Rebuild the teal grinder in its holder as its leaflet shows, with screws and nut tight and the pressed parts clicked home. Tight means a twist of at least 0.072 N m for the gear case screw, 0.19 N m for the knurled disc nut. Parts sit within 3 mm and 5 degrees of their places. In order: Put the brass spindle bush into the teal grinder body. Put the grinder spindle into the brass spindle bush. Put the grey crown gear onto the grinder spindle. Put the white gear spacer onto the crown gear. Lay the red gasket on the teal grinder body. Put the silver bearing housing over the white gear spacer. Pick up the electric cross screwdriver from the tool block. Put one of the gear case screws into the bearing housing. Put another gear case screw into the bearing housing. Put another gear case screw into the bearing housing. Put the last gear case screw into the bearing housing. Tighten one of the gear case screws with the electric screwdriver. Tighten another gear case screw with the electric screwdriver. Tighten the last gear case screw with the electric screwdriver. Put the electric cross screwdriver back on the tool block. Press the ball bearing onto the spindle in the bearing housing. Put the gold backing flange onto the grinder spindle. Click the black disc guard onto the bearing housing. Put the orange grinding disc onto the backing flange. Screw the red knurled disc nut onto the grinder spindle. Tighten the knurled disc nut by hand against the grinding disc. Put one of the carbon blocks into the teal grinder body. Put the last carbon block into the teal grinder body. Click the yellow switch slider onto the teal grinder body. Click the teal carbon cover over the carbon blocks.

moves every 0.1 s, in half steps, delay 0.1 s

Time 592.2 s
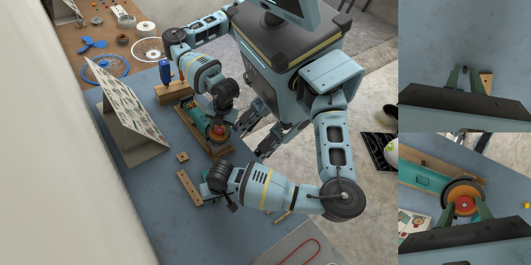C554 R523688391500600500595499469048e479633454 L518712328500600499404499471025e589640303

R500500500500444500500
R500500500500462500500
R500498500500482500500
R500500500500494500500
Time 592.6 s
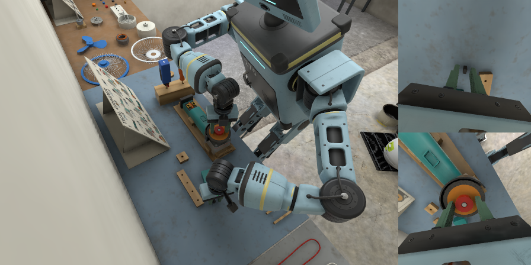C554 R524688391500600500599500513048e478631454 L518712328500600499404499471025e589641303

hold
hold
R500500500500500500496
R499500502
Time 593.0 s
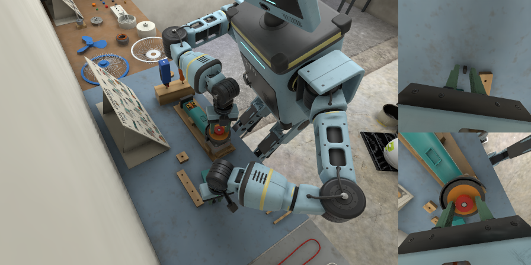C554 R524688391500600500599500516048e478631454 L519712328500600499404499471025e589641303

hold
hold
R500500500500502500496
hold
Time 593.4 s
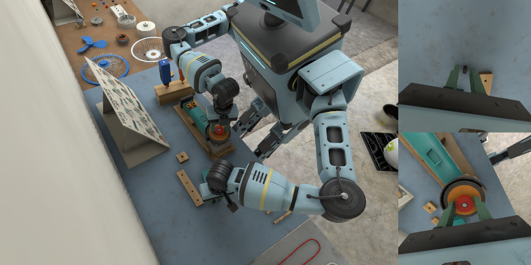C554 R523688391500600500599500516040e478631454 L519712328500600499404499471025e589641303

R500500500500500500496
hold
R500500500500500500496
R500500500500500500505
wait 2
R500502500
R500506500
R500508500500506500500
R500508500500518500500
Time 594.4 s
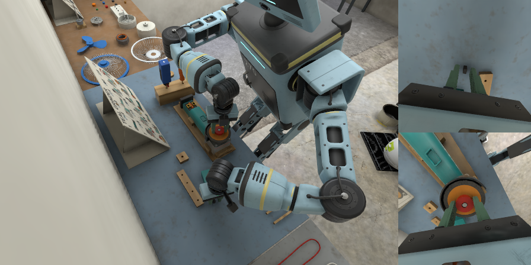C554 R523688391500600500599500515039e478631454 L519712328500600499404499471025e589641303

R500508500501534498500
R500508500501554498500
R500506500500568500500
R499506502500576500500
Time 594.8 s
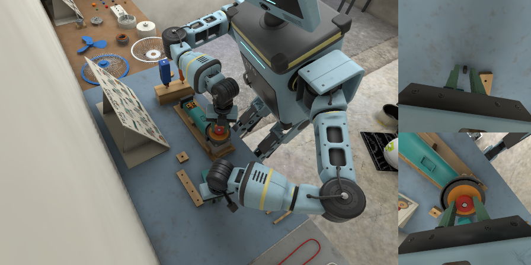C554 R523688391501600500600499497039e478632454 L519712328500600499404499471025e589641303

R499506502501580498500
R500506500501582498500
R500506500503582499500
R500508500503582499500
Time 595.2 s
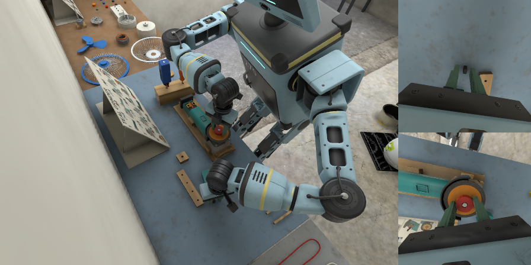C554 R523688391501600499578499438039e478634454 L519712328500600499404499471025e589641303

R499506502500584500500
R499506502500582500500
R499508502501582498500
R499506502503582499500
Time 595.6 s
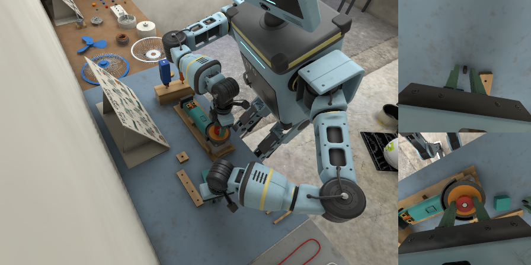C554 R523688391501600499529499404039e479636454 L519712328500600499404499471025e589641303

R499506502503582499500
R499506502503582499500
R499508502501582498500
R498508503501582498500
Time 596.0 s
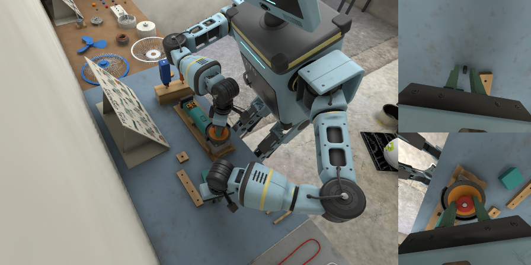C554 R523688391501600499470499405039e479639454 L519712328500600499404499471025e589641303

R500506504503582499500
R500506504503582499500
R500508504503582499500
R500508504503582499500
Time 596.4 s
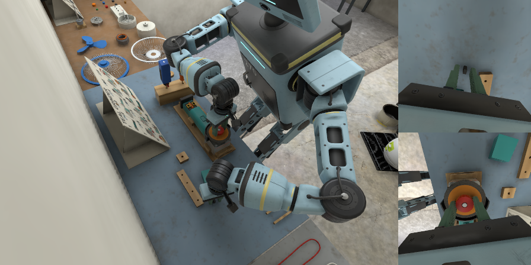C554 R523688391501600498421499439039e479642455 L519712328500600499404499471025e589641303

R500506504503582499500
R500506504503582499500
R500506504503582499500
R500508504501582498500
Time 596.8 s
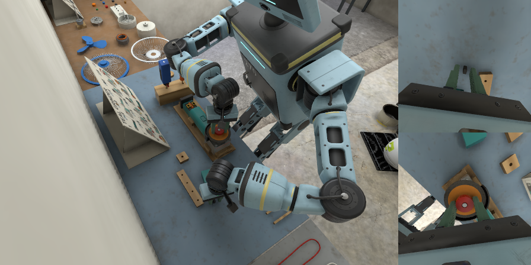C554 R523688391500600498400500494039e480645455 L519712328500600499404499471025e589641303

R501508503501582498500
R501506503504582497500
R503506504504582497500
R503506504501582498500
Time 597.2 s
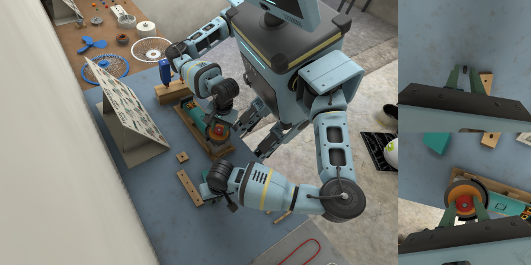C554 R523688391500600499411501546039e482649454 L519712328500600499404499471025e589641303

R501508503501582498500
R501506503501576498500
R501506503501568498500
R501508503501552498500
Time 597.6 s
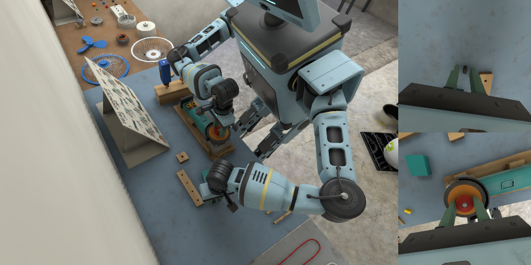C554 R523688391500600499458501591039e483653454 L519712328500600499404499471025e589641303

R501508503501534498500
R501506503502518501500
hold
hold
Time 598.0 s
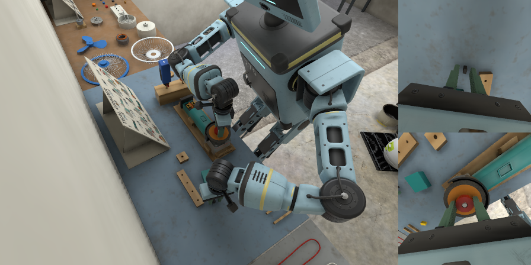C554 R523688391500600499484501599039e484655454 L519712328500600499404499471025e589641303

R501504503e496492503
R503502504501500498515
R503502504501500498509e495490502
hold
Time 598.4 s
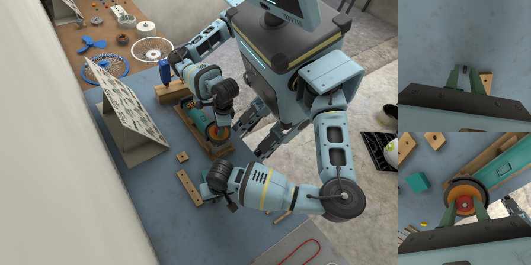C554 R523688391500600499485501599041e484654455 L518712328500600499404499471025e589640303

hold
R498500499500498500500
R498500499500488500500e493482501
R500500500500472500500e486462501
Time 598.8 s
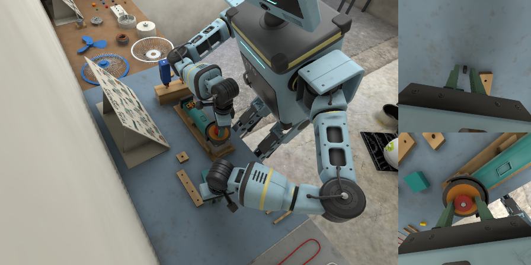C554 R524689391501600499484501599048e483653455 L519712328500600499404499471025e589640303

R500500500499452502500e481444501
R500500500499434502500
R500500500500416500500e493472501
R500500500500404500500
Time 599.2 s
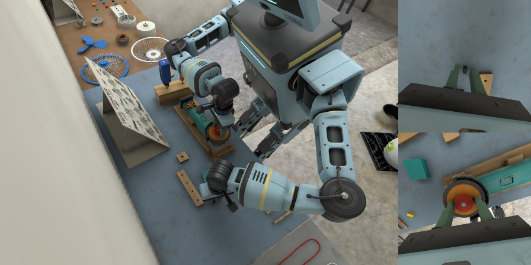C554 R523689391500600499452501588048e480644455 L519712328500600499404499471025e589640303

R498498499500398500500
R500500500500396500500
R500500500500396500500
R500500500499396502500
